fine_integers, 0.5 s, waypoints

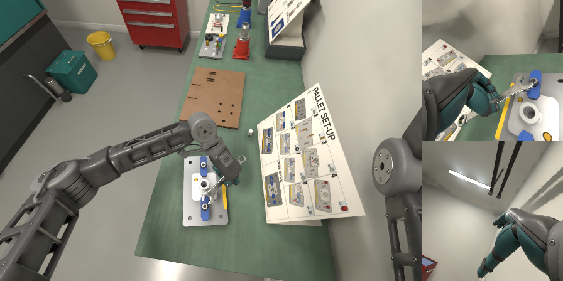R 605 -151 1692, 90 23 -37, 38 -1 92, 96, tips 15 -12 123, 21 106 124, 4 106 125, -13 107 122. L 423 -17 998, -1 -1 -100, 57 82 -2, 12, tips 16 -32 124, 24 -59 126, 7 -60 125, -10 -43 56. Base. Head 6 60. Camera 226 7 1597, 49 5 -87, 11 -99 0
60458,-15115,169214,14216,16452,12107,9600,1495,-1204,12306,2111,10568,12423,395,10636,12531,-1254,10672,12162,42341,-1692,99806,-9449,-29912,236,1223,1589,-3248,12393,2436,-5947,12591,698,-5995,12512,-1011,-4305,5580,0,0,0,1102,10501

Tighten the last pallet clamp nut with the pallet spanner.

60487,-15125,169189,14216,16452,12108,9600,1492,-1200,12307,2112,10562,12425,393,10631,12533,-1256,10666,12164,42341,-1692,98406,-9451,-29930,206,23,1975,-5743,11391,2174,-4682,12051,599,-5008,12045,-1009,-4308,5572,7,2,1,1098,10501
